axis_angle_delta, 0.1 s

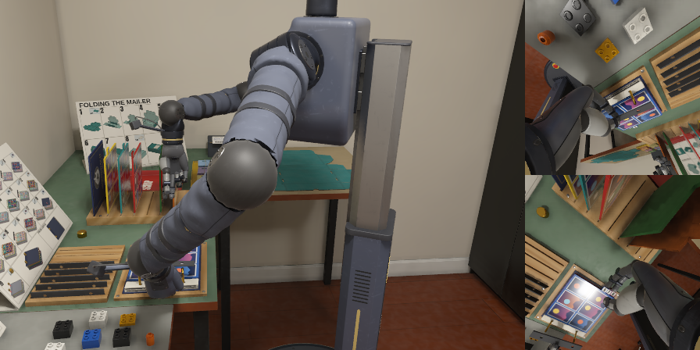R 441 62 149, -32 67 -67, 29 -60 -74, 17, tips 15 31 125, 23 63 125, 6 63 125, -10 40 66, -21 39 60. L 324 304 75, 43 -89 -14, 16 -8 98, 0, tips 15 -40 124, 17 -53 126, 6 -45 63, -10 -43 56, -22 -42 51. Base. Camera -174 1056 631, 30 -89 -35, -94 -33 2

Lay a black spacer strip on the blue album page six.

right position: 0.5 -0.1 0.7; rotation: -0.31 -0.72 0.62 3.2; gripper: 1.4; thumb: 0.0 0.4 -0.1; index: 0.1 0.0 0.0; middle: 0.0 0.0 -0.1; ring: 0.0 0.0 0.0; little: 0.0 0.0 0.0
left position: 0.0 0.0 -0.2; rotation: 0.56 0.83 0.00 1.0; thumb: 0.2 -0.8 -0.3; index: 0.1 0.8 -0.3; middle: 0.0 0.0 0.0; ring: 0.0 0.0 0.0; little: 0.1 0.0 0.0
base: 0.0 0.0 0.0
